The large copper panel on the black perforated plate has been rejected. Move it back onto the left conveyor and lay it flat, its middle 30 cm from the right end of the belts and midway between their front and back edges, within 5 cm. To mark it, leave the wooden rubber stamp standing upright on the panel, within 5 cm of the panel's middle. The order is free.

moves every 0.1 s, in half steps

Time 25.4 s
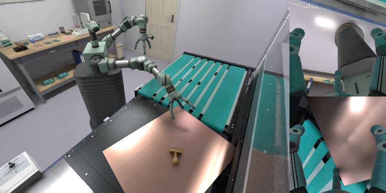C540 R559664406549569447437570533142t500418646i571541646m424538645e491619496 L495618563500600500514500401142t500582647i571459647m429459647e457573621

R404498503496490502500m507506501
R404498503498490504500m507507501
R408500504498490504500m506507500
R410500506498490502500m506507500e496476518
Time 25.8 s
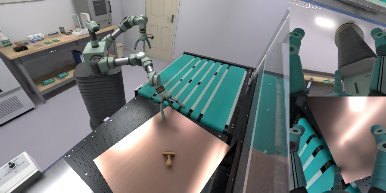C540 R544664407552569450435570529142t500418646i571541646m429540647e490613503 L495618563500600500514500401142t500582647i571459647m429459647e457573621

R410500506498490502500
R416500503498490502500
R428500500m506507501
R443498495496494504500
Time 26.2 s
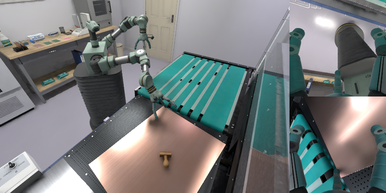C540 R531664409556569453435571527142t500418646i571541646m420541643e490609505 L495618563500600500515500401142t500582647i571459647m429459647e457573621

R455498494m515506504
R461498489m519504506
R469502493m520505505
R482504496496496504500m516505504
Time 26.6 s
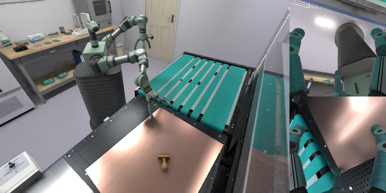C540 R525663408555569454434570526142t500418646i571541646m428542646e490608504 L494618563500600500514500401142t500582647i571459647m429459647e458573621

Rm514505503
hold
R496504496
Rm508506501
